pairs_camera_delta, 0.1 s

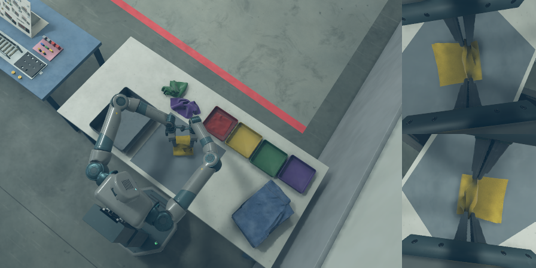R -68 78 2223, -12 61 78, -7 -79 61, 9. L -190 74 2212, 6 61 79, 7 79 -61, 3. Base. Camera 2976, 5 -34 -94

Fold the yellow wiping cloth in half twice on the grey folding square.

R: position x=-2 y=-6 z=+10 rotation rx=-1.5 ry=-0.1 rz=+0.0 grip=-4 | L: position x=-1 y=-7 z=+11 rotation rx=-1.5 ry=-0.1 rz=+0.0 grip=-3 | base forward=+0 left=+0 turn_left=+0.0
